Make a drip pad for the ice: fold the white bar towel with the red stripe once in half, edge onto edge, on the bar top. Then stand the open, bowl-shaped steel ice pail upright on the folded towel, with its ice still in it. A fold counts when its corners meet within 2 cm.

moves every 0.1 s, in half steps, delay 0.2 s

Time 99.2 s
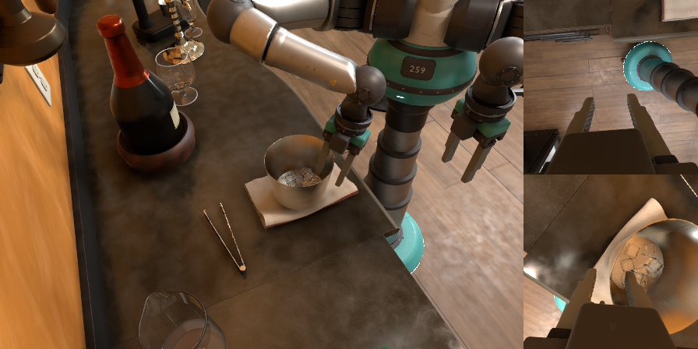C550 R523668387477597494418484555039e479588420 L580650372500600500462500593044e646590358

R494438508
R481428512500500500500
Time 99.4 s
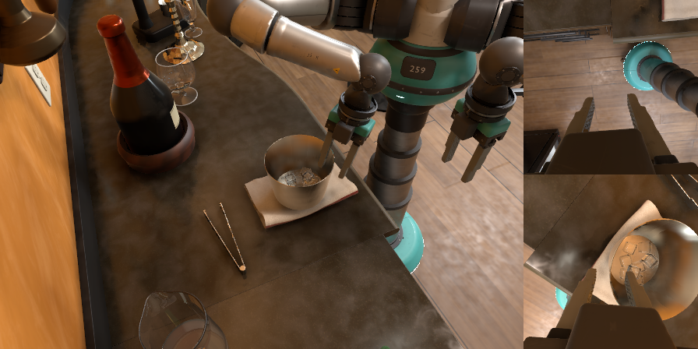C550 R524661388477597494418484555039e479584421 L580650372500600500462500593044e646590358

R473426515e487468552
R471432516
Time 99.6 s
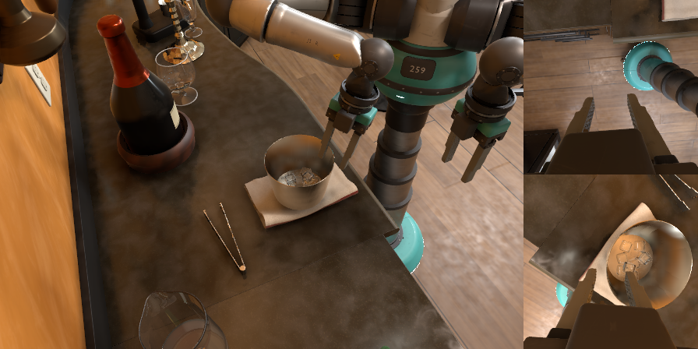C550 R522654389477597494418484555039e477581426 L580650372500600500462500593044e646590358

R475446512
R480460509
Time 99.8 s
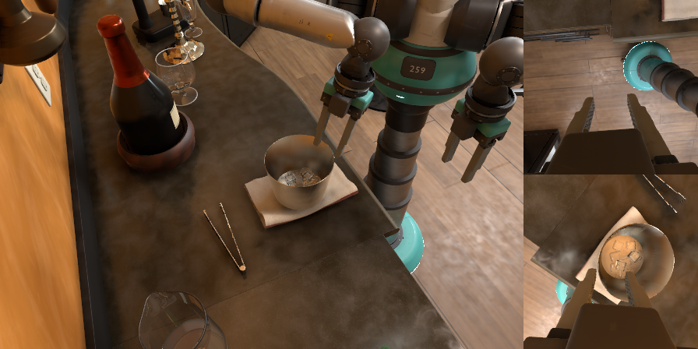C550 R519646390477597494418484555039e476578432 L580650372500600500462500593044e646590358

R489476506
R496490501
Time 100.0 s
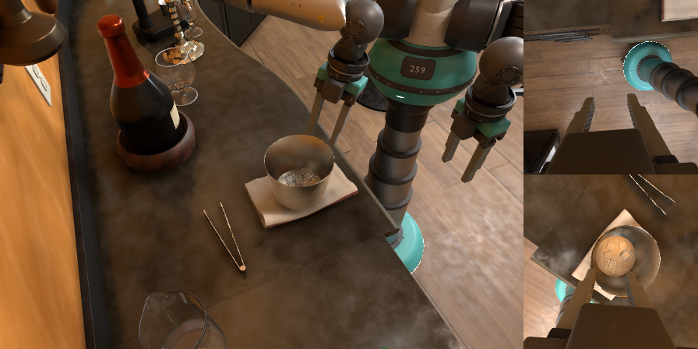C550 R517640391477597494418484555039e475577435 L580650372500600500462500593044e646590358

hold
hold
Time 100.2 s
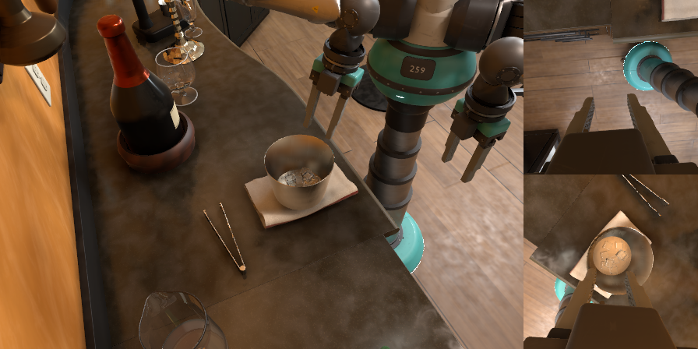C550 R516638392477597494418484555039e475577436 L580650372500600500462500593044e646590358

hold
hold
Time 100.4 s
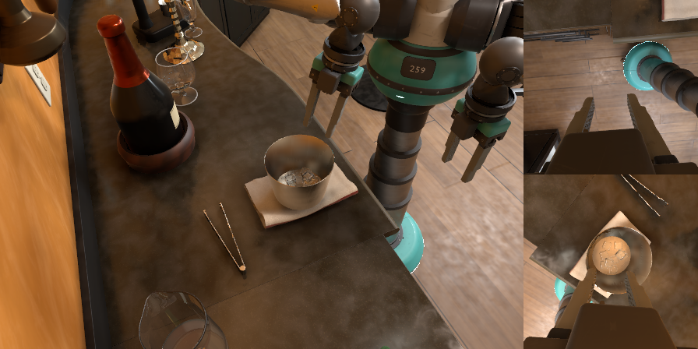C550 R516638392477597494418484555039e475577436 L580650372500600500462500593044e646590358

hold
hold
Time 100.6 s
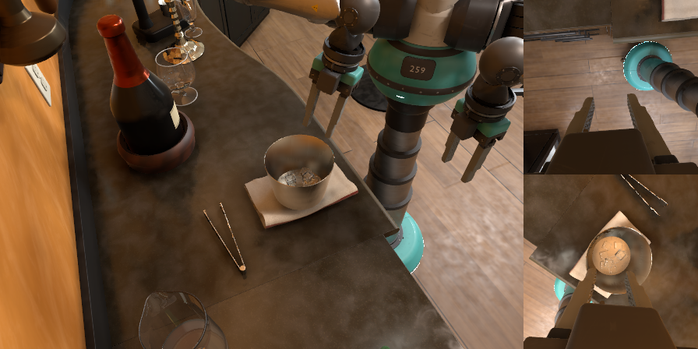C550 R516638392477597494418484555039e475577436 L580650372500600500462500593044e646590358

hold
hold
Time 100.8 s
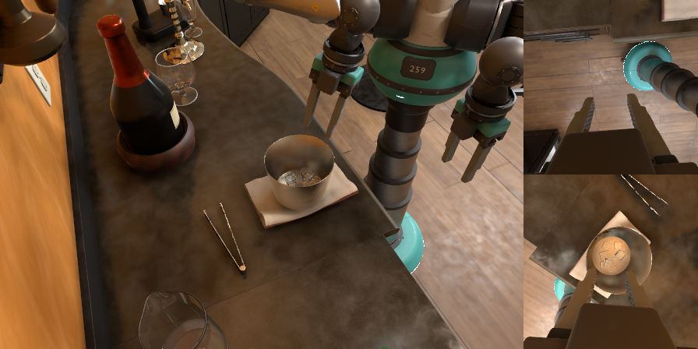C550 R516638392477597494418484555039e475577436 L580650372500600500462500593044e646590358

hold
hold
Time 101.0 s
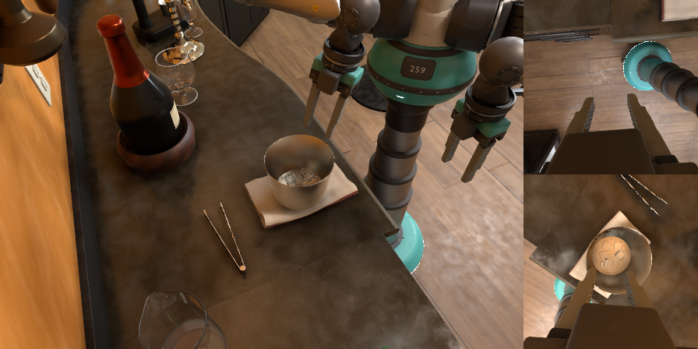C550 R516638392477597494418484555039e475577436 L580650372500600500462500593044e646590358

done
